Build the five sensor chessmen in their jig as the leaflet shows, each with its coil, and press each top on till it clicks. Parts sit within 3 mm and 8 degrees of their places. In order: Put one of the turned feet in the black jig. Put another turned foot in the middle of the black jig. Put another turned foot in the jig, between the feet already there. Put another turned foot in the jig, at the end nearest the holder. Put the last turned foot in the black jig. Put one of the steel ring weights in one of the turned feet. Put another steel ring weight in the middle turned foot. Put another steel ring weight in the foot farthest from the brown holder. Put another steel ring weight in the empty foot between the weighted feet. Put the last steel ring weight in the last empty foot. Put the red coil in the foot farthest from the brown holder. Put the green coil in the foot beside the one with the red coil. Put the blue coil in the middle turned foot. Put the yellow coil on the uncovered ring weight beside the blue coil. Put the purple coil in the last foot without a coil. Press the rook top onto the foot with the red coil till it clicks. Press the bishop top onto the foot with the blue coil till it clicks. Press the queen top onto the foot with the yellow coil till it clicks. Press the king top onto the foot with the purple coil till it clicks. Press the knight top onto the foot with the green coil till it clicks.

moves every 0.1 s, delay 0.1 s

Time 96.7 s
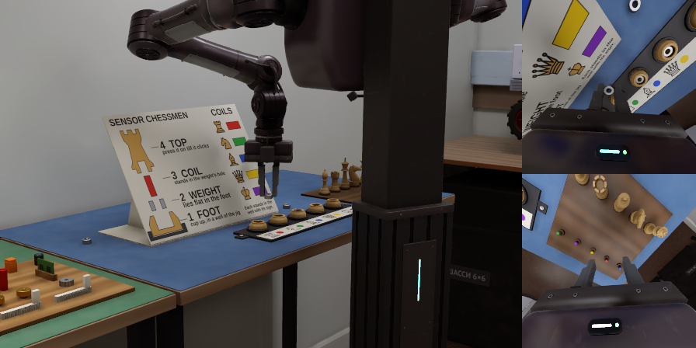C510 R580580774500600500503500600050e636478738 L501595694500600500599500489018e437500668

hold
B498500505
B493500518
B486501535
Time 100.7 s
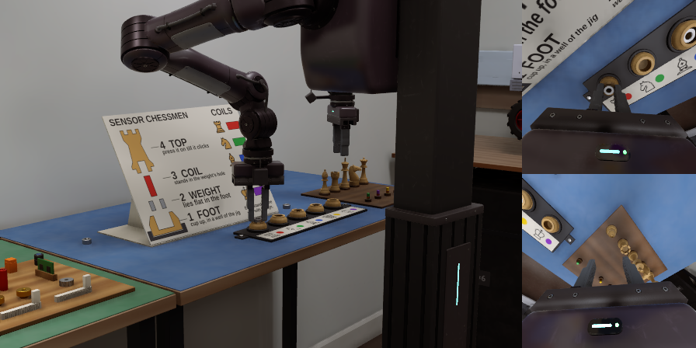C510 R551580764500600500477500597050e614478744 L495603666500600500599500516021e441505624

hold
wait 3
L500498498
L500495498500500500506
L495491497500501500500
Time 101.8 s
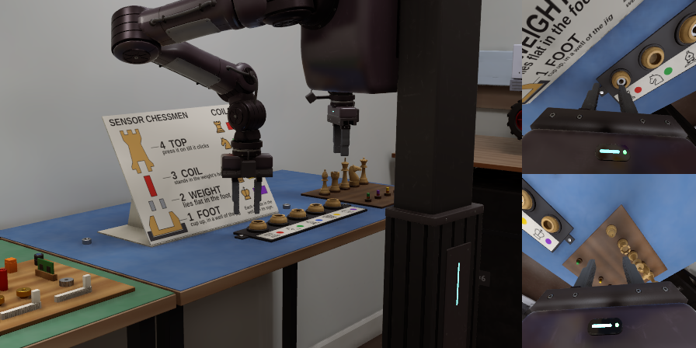C510 R551580764500600499477501597050e614478744 L486598662500600500599500510034e437500618

L459494470500509500500
L460495468500509500500
L461496467500508500500
L460497466500508500500e503486452
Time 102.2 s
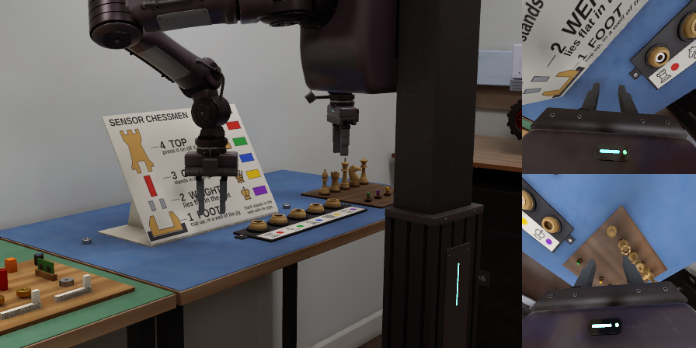C510 R550580764500600500477500597050e614478744 L468595649500600500600500497034e433493596

L459496468500508500500
L458496470500509500500
L457496473500509500500
L454496478500509500500
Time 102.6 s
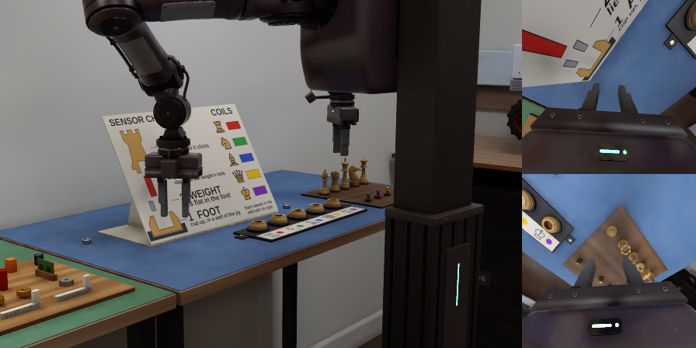C510 R551580763500600500477500597050e614478744 L449594635500600500599500484034e435487574

L452496485500509501500
L451497494500509501500
L451499503500509500500e494496514
L451502512500508500500
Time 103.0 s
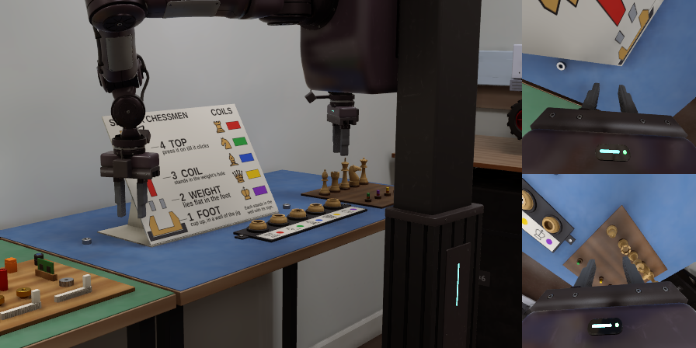C510 R550580763500600500477500597050e614478744 L428592630501600500596500470034e438486566

L454505518500507501500
L462510521500506501500
L469514521500505501500
L480516515
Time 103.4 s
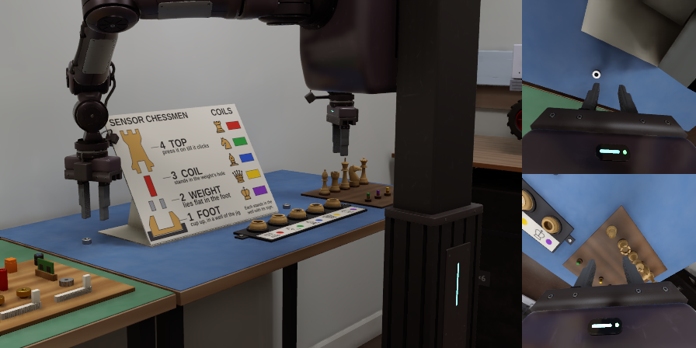C510 R550580764500600500476500597050e614478744 L408596638501600500592499460034e434486579

L490517508500501501500
L497513503
L500508500
hold
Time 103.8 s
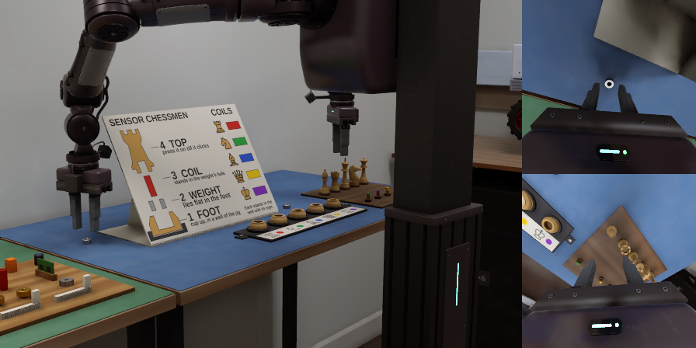C510 R550580763500600500476500597050e614478744 L404603642500600500591500459034e433490588

L501501499500500500500
hold
hold
hold
hold
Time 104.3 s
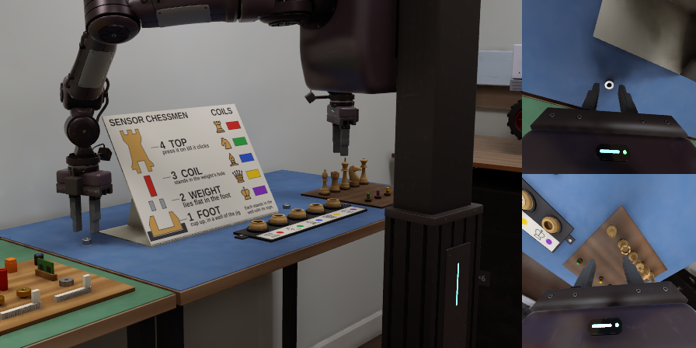C510 R550580763500600500477500597050e614478744 L404604642500600500591500459034e433490588

hold
L501498499
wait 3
L502504500
L502509500
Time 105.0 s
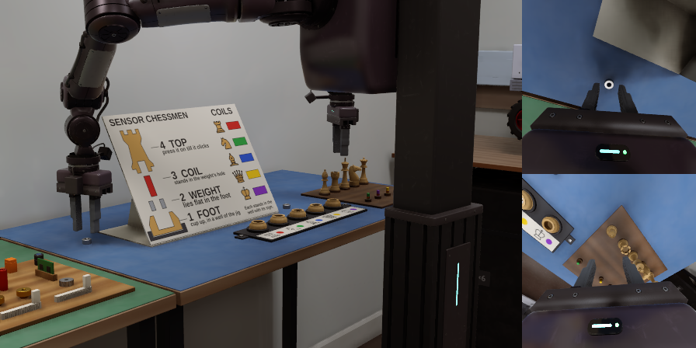C510 R550580763500600500477500597050e614478744 L404603642500600500591500459034e433490588

L501510499
L501509499500500500466e500504508
L501506499e500502507
Le500500505
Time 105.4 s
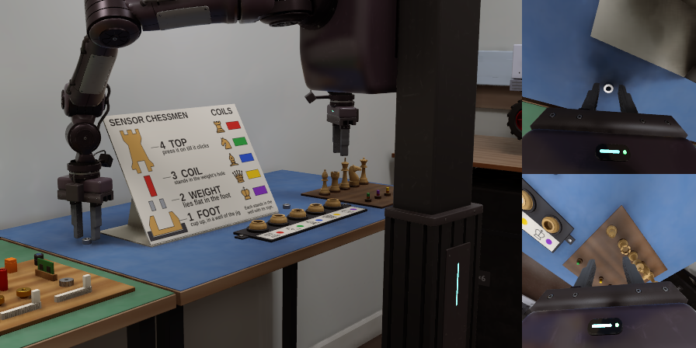C510 R550580764500600500477500597050e614478744 L404608642500600500591500459034e433492590

hold
R501499499
L501500499
hold
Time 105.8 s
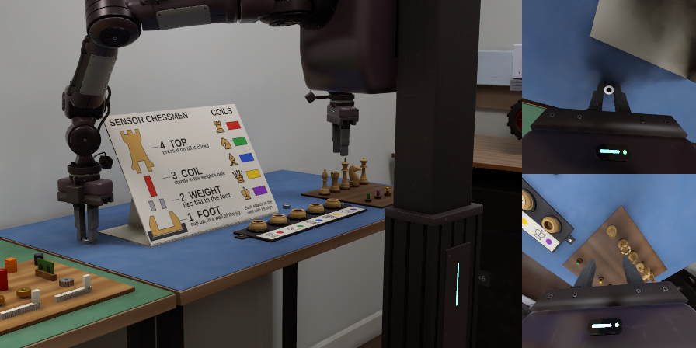C510 R550580763500600500476500597050e614478744 L404608642500600500591500459018e433492591

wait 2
L501497499
L501494498
L503491493
L506489485
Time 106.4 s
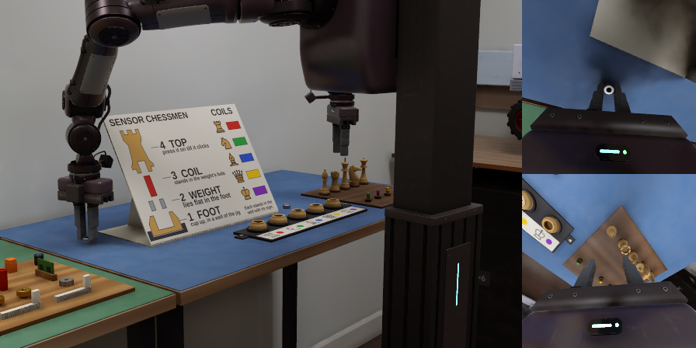C510 R550580764500600500477500597050e614478744 L404607642500600500591500459018e433491590

L513488473500499500500
L522488465
L532490466500498500500
L540491473
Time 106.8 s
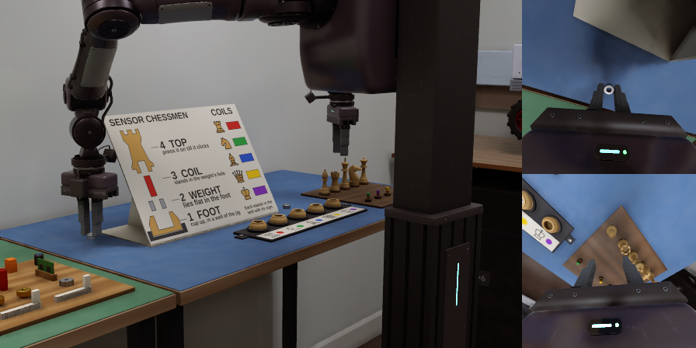C510 R550580763500600500476500597050e614478744 L410603631500600500591500460018e435488577

L546493486500498500500
L550495498
L550495508500499499500e499499502
L549495515500498499500e495501512
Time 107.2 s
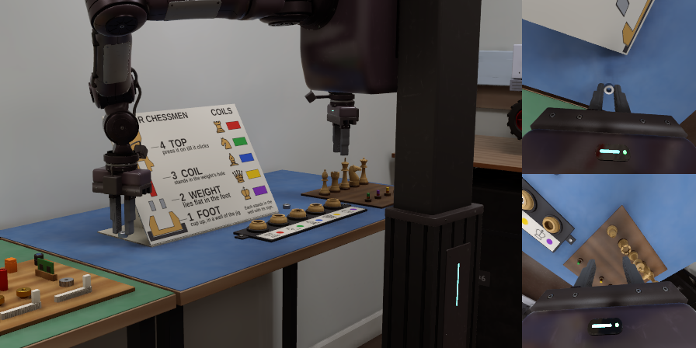C510 R550580763500600500477500597050e614478744 L430600624499600500593501462018e439487564

L547496520e491502521
L546496522500499500500
L544495526500498500500
L544496527
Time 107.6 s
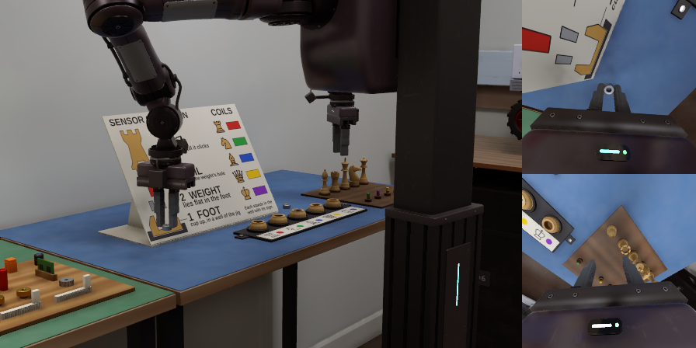C510 R550580763500600500477500597050e614478744 L451598633500600500593500464018e436488572

L543497529500499499500
L541496530e496508552
L540496530500499500500e499506556
L539496532
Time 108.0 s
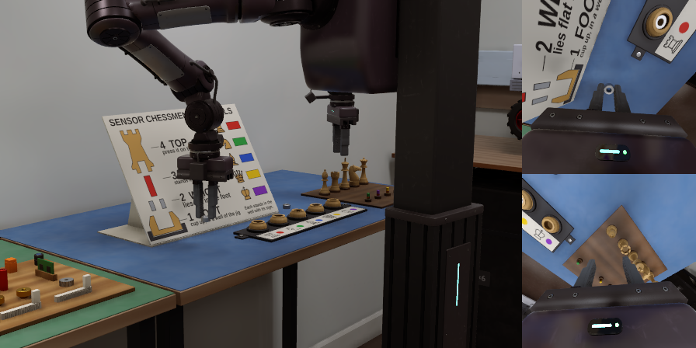C510 R550580764500600500476500597050e614478744 L470596646500600500594499466018e433492592

L539497532500499500500
L539496532500498500500
L539496533
L537497533501499500500e521507549
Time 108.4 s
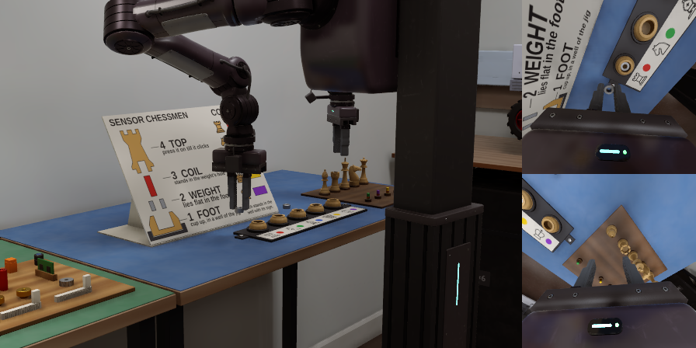C510 R551580764500600500476500597050e614478744 L487595661500600500595500468018e436497617

L535498530501499500500e523499547
L531499526e524494542
L523501521500499500500e520498530
L516504514e514503518
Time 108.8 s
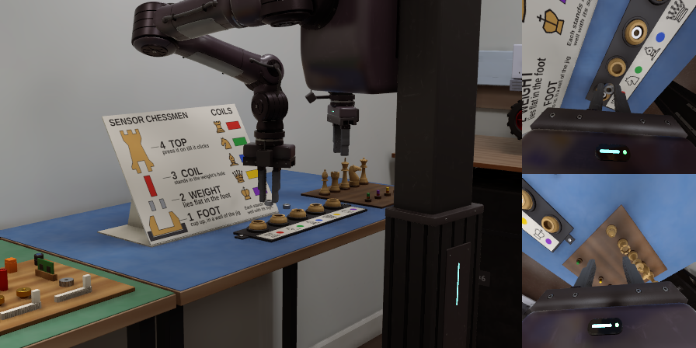C510 R551580764500600500477500597050e614478744 L503594675500600500595500470018e446497638

L508506506501499499500
L502506501
L500504499
hold
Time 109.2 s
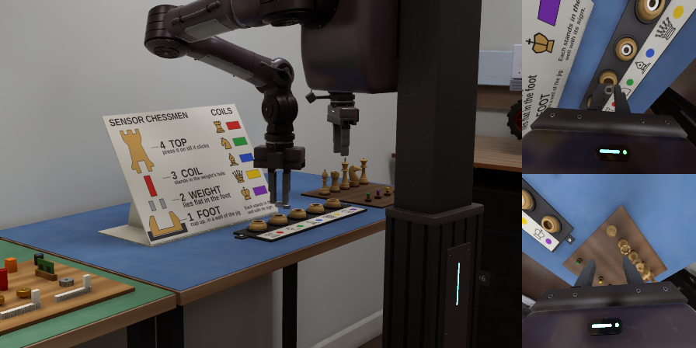C510 R551580764500600500476500597050e614478744 L507597680500600500596500471018e450499642

hold
hold
hold
hold
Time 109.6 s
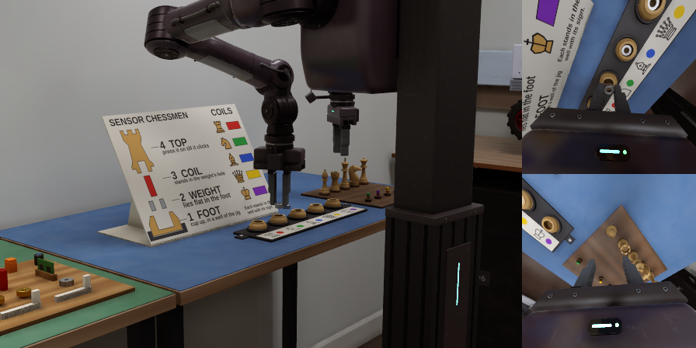C510 R551580764500600500476500597050e614478744 L507597680500600500596500471018e450499642

hold
hold
L499499498
L499500498
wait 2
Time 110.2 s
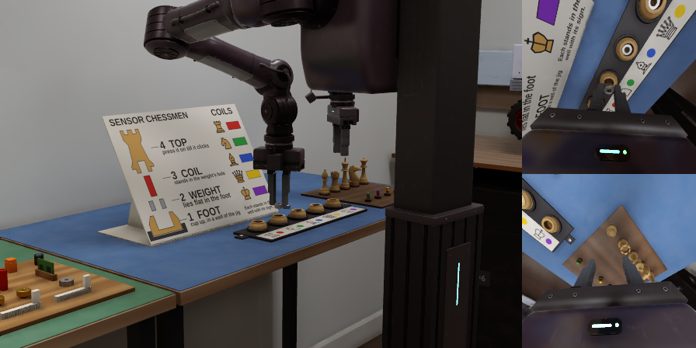C510 R551580764500600500476500597050e614478744 L507597680500600500596500471018e450499642

hold
L500505499
L500511500
L500511499
L500508499
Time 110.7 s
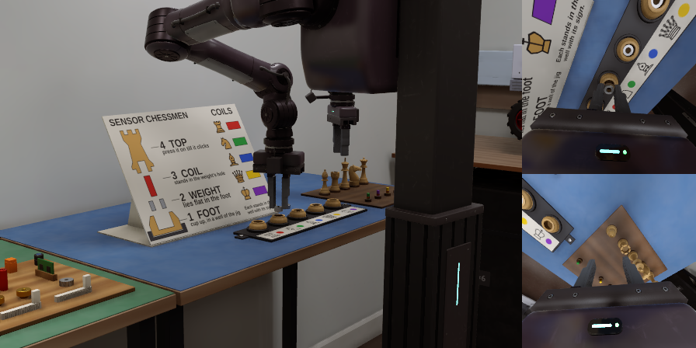C510 R551580764500600500476500597050e614478744 L507600680500600500596500471018e451501642

L500505499
L500503499
L500502499
hold
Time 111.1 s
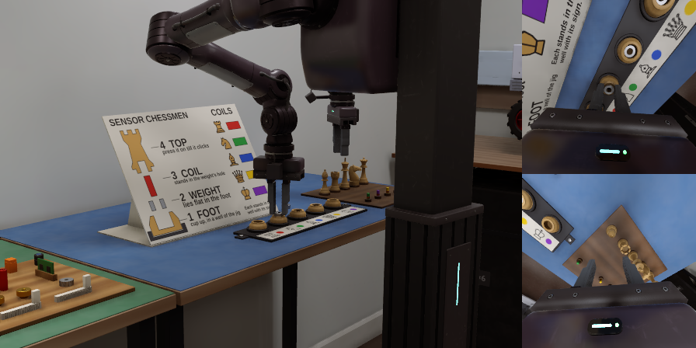C510 R551580764500600500476500597050e614478744 L507603680500600500596500471018e451502642

hold
hold
L500499498500500500510
hold
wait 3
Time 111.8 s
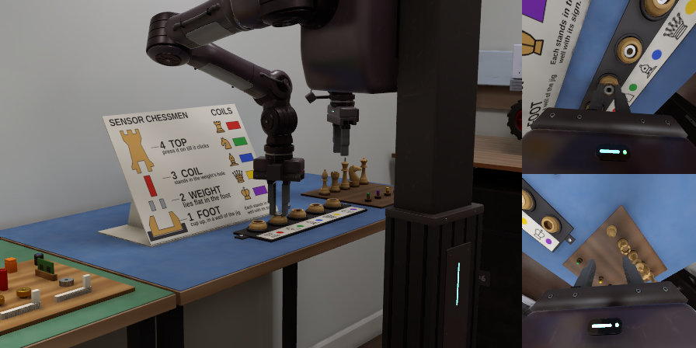C510 R551580764500600500477500597050e614478744 L507603680500600500596500471018e451502642

hold
hold
L500499499
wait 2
R496501495500500500484 L500498499
R491504490 L499495498
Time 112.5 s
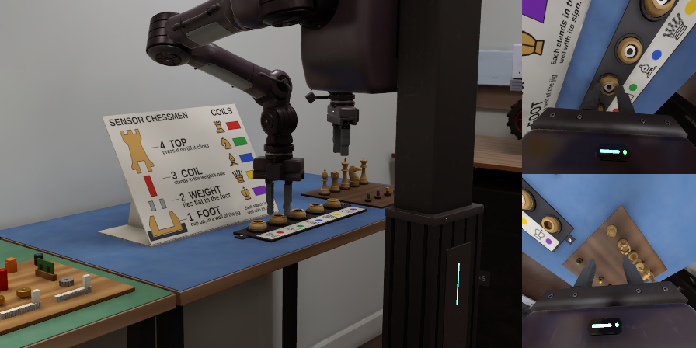C510 R550580763500600500477500597050e614478744 L507603680500600500596500471028e451502642

R483507483501500500500 L494490495
R476510476 L488487490
R471513471 L476484482
R468515468 L465483474e475481468
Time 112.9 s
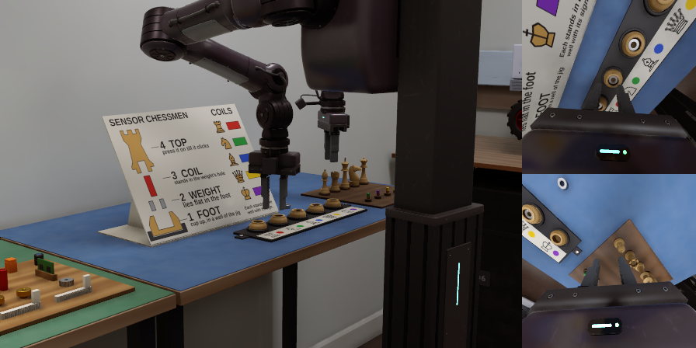C510 R542585755500600500477500597034e608480746 L503598677500600500596500471028e448500640

R467516468e462507506 L459485469e474478460
R468516468e461508504 L457487468e477481454
R468516468e460511501 L457488468e481486449
R469516469500501500500 L457488468e486485447
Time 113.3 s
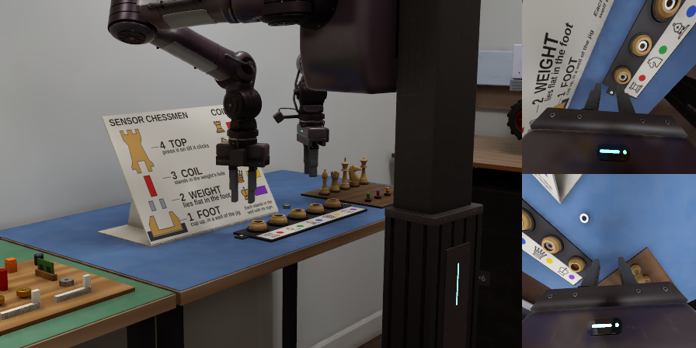C510 R527592741500600500477500597034e592483748 L484592664500600500596500471028e437491621

R472515472 L457488468
R476515475 L457489469
R481513481 L457489468
R488511487 L457488468
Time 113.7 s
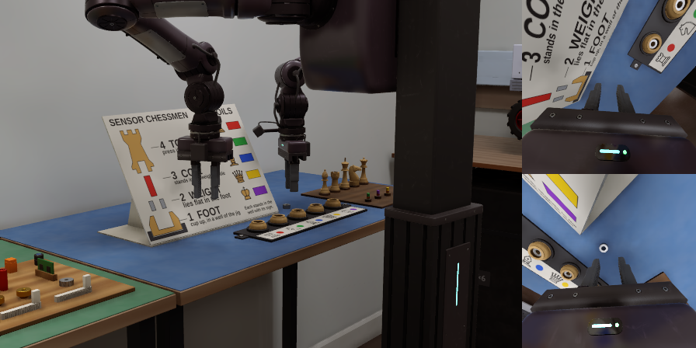C510 R515599730501600500477500597034e576489747 L465587650501600501596499471028e432485595

R495510494 L458488469
R500507499 L460489471
R502504500 L466491475
L473492481
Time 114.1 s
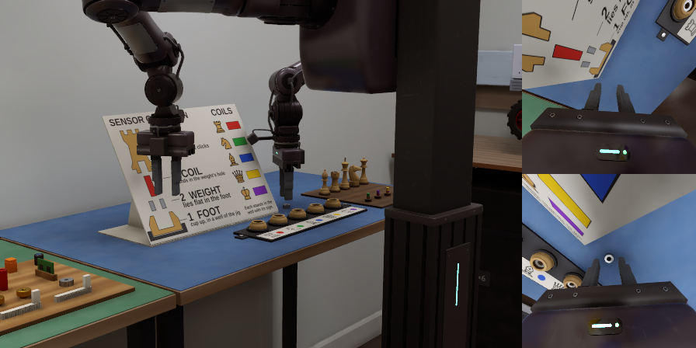C510 R513603727501600500477500597034e571492745 L446582636501600501596499471028e436482571

L482494487
L490496492
L496498496
hold
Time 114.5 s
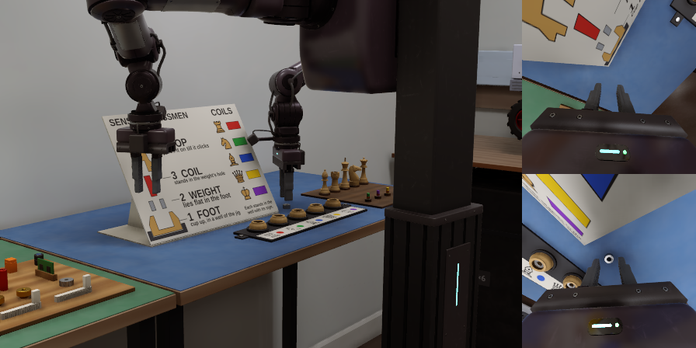C510 R513604727500600500477500597034e571493745 L438580631501600500596500471028e439482563

hold
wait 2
L502499501
R502499500 L503499501
hold
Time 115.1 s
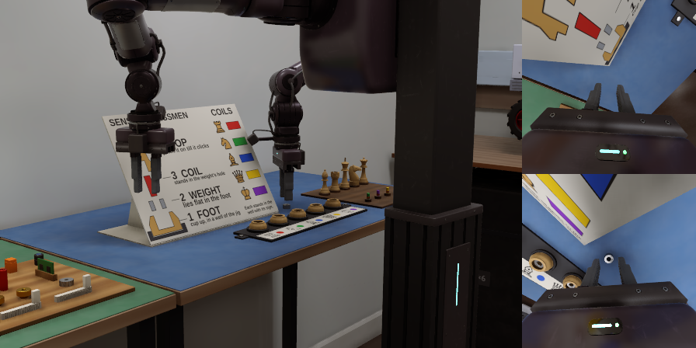C510 R513604727500600500477500597034e572493745 L438580631501600500596500471028e439482563

hold
hold
R501505500
R502509500
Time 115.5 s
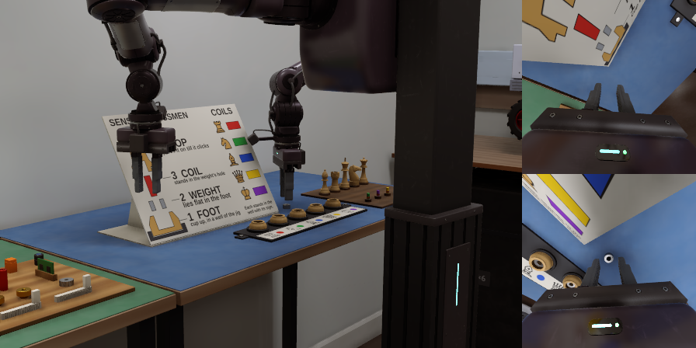C510 R513604727500600500477500597034e572493745 L439580631500600500596500471028e439482563

R502510500
R501509500500500501466
R501506500
R501502500500500500500
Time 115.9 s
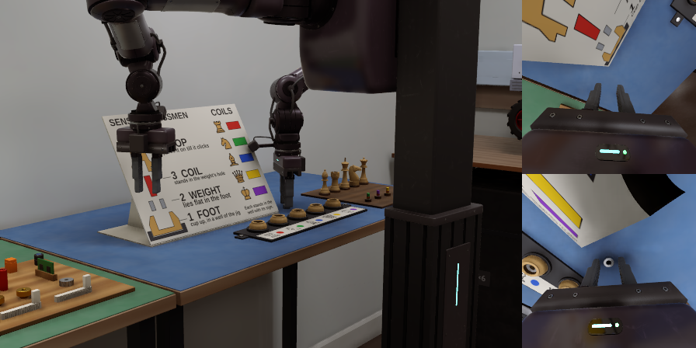C510 R513608727500600500477500597034e571495745 L439580631501600500596500471028e439482563

hold
hold
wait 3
R501497500
R502494500
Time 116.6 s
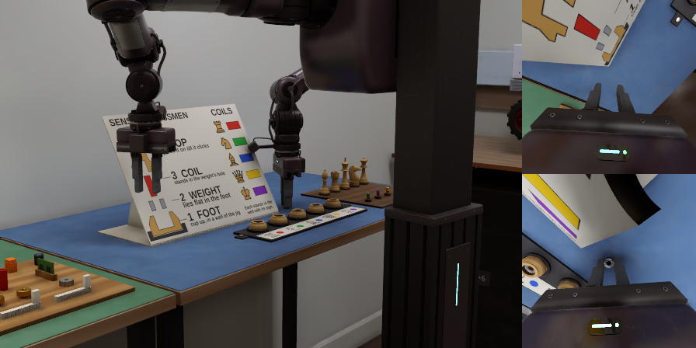C510 R513609728500600500477500597018e571496745 L439580631501600500596500471028e439482563

R505490499
R510487498e506491503
R520484497e515487505 Le498497505
R531482496 L501499500
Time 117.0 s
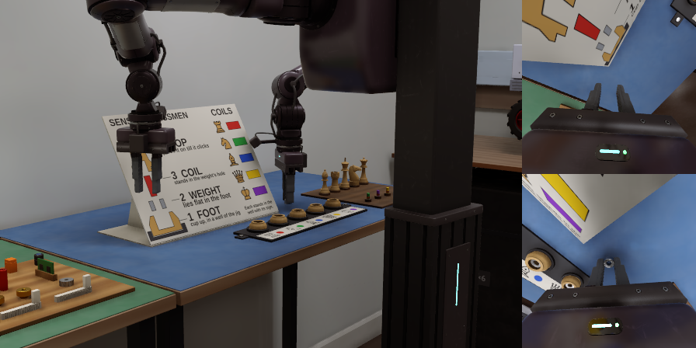C510 R515605727500600500477500597018e573493746 L439580631501600500596500471028e439482563

R539483495
R542485494
R538488494
R533492494
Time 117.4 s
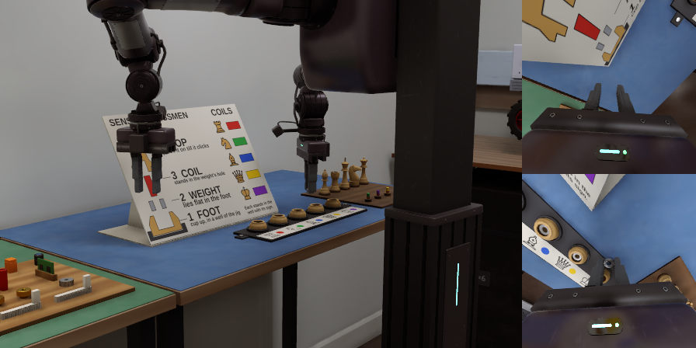C510 R530597725500600500478500597018e589488748 L439580631501600500596500471028e439481564

R526497496
R519501497
R510504498
R503506500
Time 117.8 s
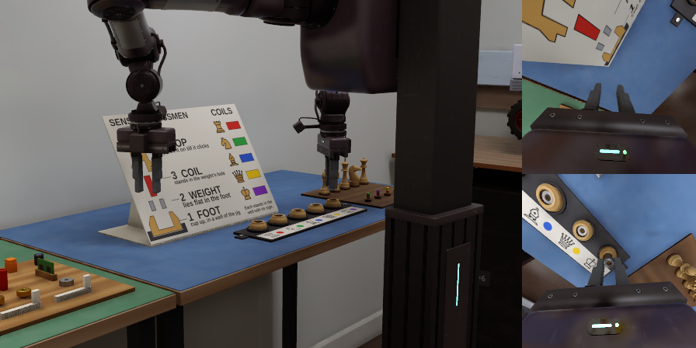C510 R542596723500600500477500597018e600487747 L439580631500600500596500471028e439481564

R501504500
hold
hold
hold
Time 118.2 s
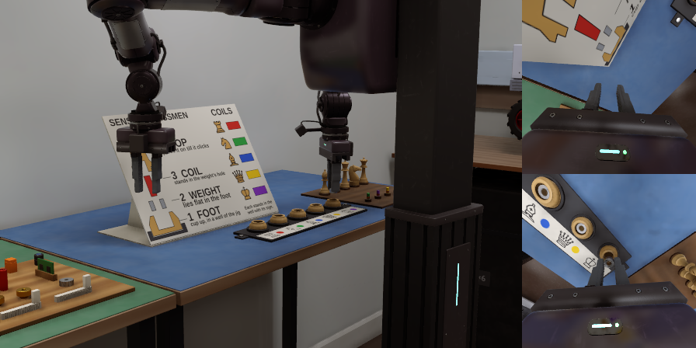C510 R543597723500600500477500597018e600488747 L439580631501600500596500471028e439481564

hold
hold
R500506499
R500512499e492504501
R501511499e492502501
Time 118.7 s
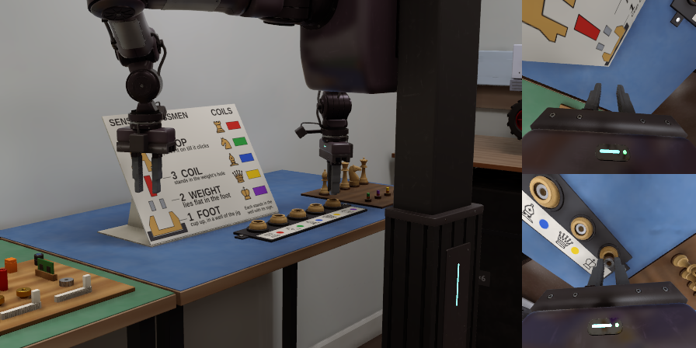C510 R542599723500600500478500597018e600488747 L439580631500600500596500471028e439481564

R500507500e496504500
R501505500e499504500
R502504499e498500501
Re496500500
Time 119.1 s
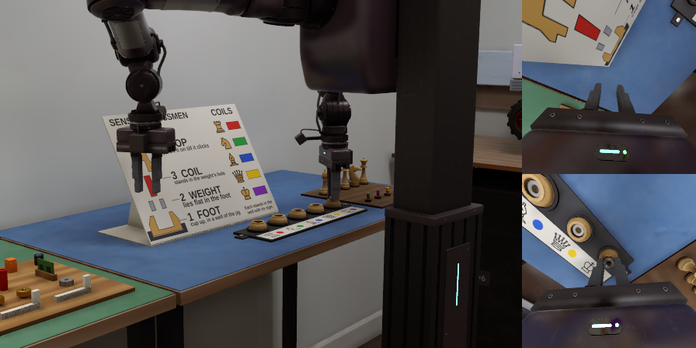C510 R542603723500600500477500597018e598490747 L439580631500600500596500471028e439481564

hold
hold
R501499499500500500510
hold
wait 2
